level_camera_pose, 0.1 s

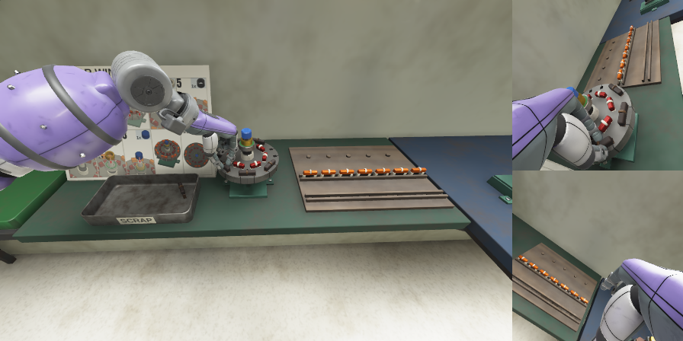R 419 69 207, 0 100 0, -4 0 100, 72, tips 15 -12 123, 15 106 124, 6 43 74, -10 40 66. L -75 285 352, 0 100 0, -76 0 -65, 0, tips 15 -38 124, 16 -60 125, 7 -44 73, -10 -40 65. Base. Head -3 41. Camera 384, 0 66 75, 100 0 0
R605517302500600500496500600072t500500500i500500500m500500500r500500500 L481571338500600500424500435000t500500500i500500500m500500500r500500500 B500500500 E500500

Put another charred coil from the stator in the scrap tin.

Lt504471486i506532484m500500497r500500497
